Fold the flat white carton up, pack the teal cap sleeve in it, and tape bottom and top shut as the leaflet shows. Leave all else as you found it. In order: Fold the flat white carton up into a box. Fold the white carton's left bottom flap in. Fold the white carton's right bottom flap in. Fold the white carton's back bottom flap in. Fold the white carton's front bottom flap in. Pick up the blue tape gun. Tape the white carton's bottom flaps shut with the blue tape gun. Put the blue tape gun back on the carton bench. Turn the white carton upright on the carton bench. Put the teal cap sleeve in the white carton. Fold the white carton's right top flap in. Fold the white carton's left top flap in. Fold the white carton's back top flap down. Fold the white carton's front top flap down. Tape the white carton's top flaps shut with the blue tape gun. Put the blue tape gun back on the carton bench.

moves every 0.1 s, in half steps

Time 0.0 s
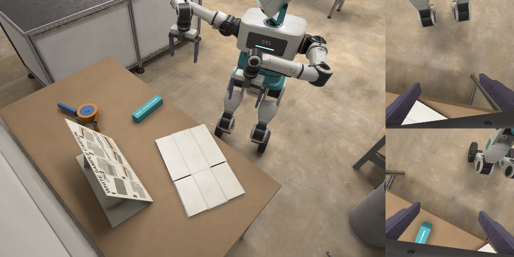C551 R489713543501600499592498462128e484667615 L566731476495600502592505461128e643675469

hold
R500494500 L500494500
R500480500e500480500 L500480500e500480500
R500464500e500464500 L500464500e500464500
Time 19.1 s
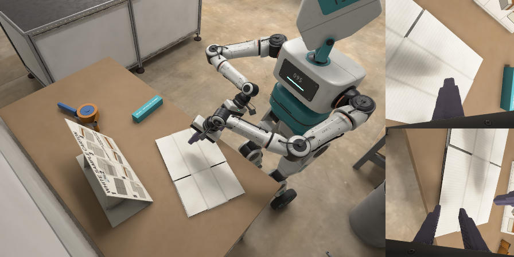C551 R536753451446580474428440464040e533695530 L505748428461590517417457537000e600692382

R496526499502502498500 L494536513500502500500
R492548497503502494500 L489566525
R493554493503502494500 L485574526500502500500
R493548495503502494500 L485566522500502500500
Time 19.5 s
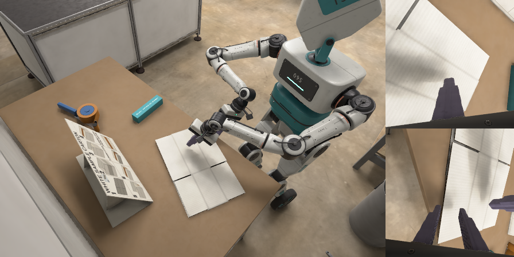C551 R534761450448582477426443464040e534699530 L503760432462591518418458538000e598697387

R493534495 L492552513
R490518497 L498536504
R492508497 L500528498
R496504499 L500524498
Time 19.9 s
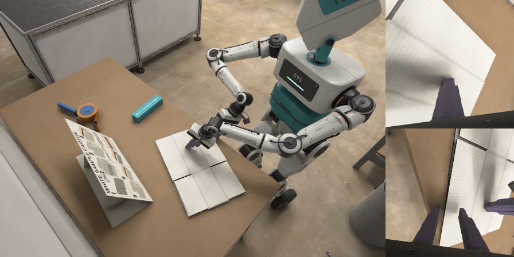C551 R533766449449583477425444464040e535700530 L502768434461590518418457538000e598701391

L500524498
hold
hold
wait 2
R494502497
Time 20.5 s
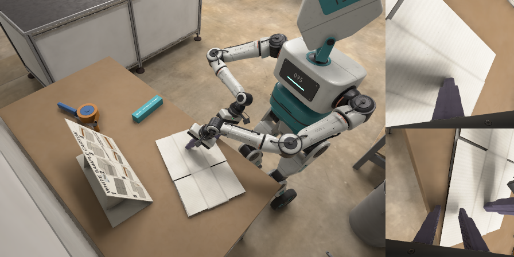C551 R533766449449583477425444464040e535701530 L502768434461590518418457538000e598701391

hold
hold
hold
R492504499
R484506498500502498500
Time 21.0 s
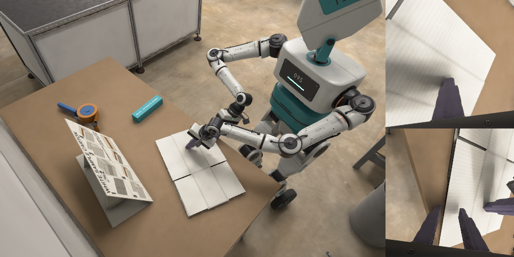C551 R532766449449583477425444464040e535701530 L502768434461590518418457538000e598701391

R478506495
R477504493
R479502491
R479496491498500504500
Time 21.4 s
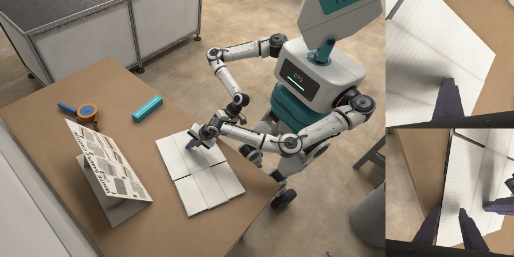C551 R530767448450584478424446465041e534700530 L501768434460590518419456538000e598701391

R479484491495500511500
R483468494492500517500
R485454494489500523500
R481448492486500529500
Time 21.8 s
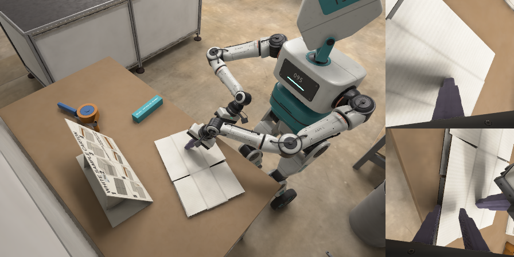C551 R528762448443578475429438467041e534699530 L501768433460590518419456538000e598701391

R475450489486500530500
R471454486488500529500
R471484486492500519500
R475516487495500509500e501502496
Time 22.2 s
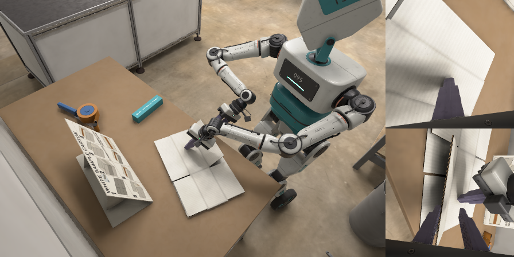C551 R524754446431566470440425471041e534699530 L500768433459590518419456538000e598701391

R477532489497500506500e497492490
R479532489e494482485
R483520492498500504500e496486487
Re497490496
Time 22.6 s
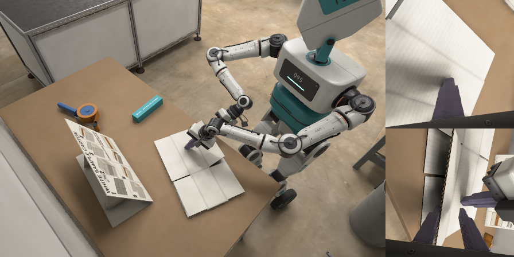C551 R521761444429564470442423473040e533697527 L500768433459590518419456538000e598701391

hold
R494498497
R494498497500500500460
hold
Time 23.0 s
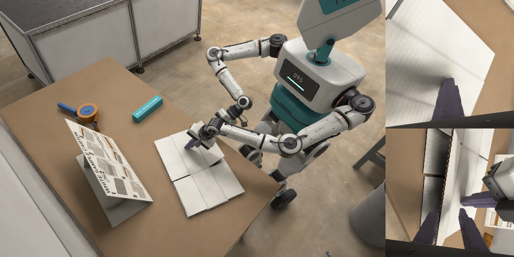C551 R521761444429564469442423473040e533696527 L500768433459590518419456538000e598701391

hold
hold
hold
R494498497
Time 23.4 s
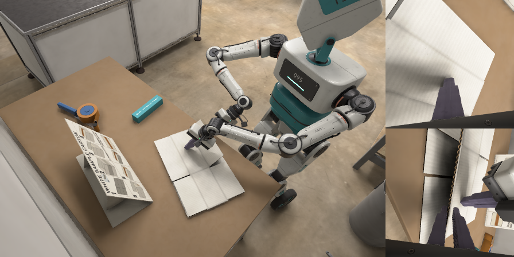C551 R521761444429564469442423473004e533696527 L500768433459590518419456538000e598701391

hold
R498502498500498500500
hold
hold
L512518502
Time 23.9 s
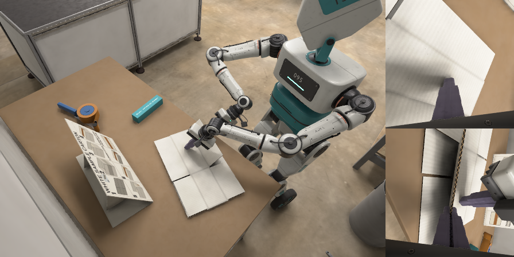C551 R520761444429563469443422474003e533696527 L500768433459590518419456538000e598701391

L519496494501498496500
L532472486502496498500
L545456463505492507500
R500504500 L560454443507490511500
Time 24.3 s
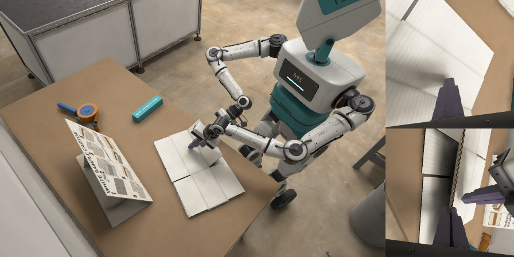C551 R520760444428562468444422474002e533696527 L506763430457588518419453535000e603701381

L581466422506486513500
L594472407506484515500
L603478402506486517500
L602484408508484517500
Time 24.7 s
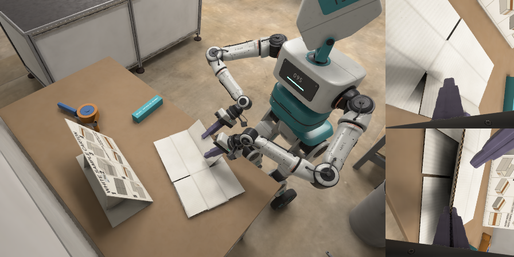C551 R520760444428562468444422474002e533696527 L523757414446583516421444525000e628704357

L600498440506482517500
L600512478504480519500
L597522512504476519500
L583526533504476517500
